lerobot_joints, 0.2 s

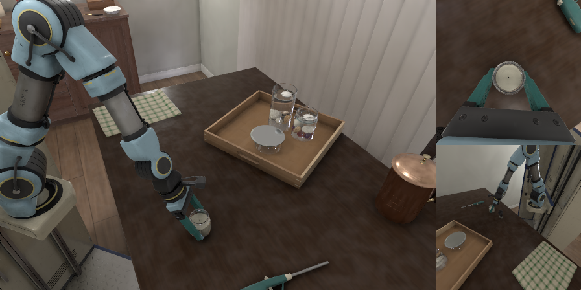R joints 50 23 -29 136 118 8 71, 269 -585 23, 6 -45 -89, -99 -14 0, 59. Torso joints 530. Camera -185 -787 739, 72 25 -65, 32 -95 0
{"j1.pos": 49.7, "j2.pos": 23.4, "j3.pos": -28.8, "j4.pos": 135.8, "j5.pos": 118.1, "j6.pos": 8.2, "j7.pos": 71.3, "grip.pos": 74, "t1.pos": 529.9}

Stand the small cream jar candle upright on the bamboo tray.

{"j1.pos": 50.0, "j2.pos": 23.0, "j3.pos": -28.4, "j4.pos": 135.9, "j5.pos": 117.8, "j6.pos": 7.9, "j7.pos": 71.6, "grip.pos": 61, "t1.pos": 529.8}
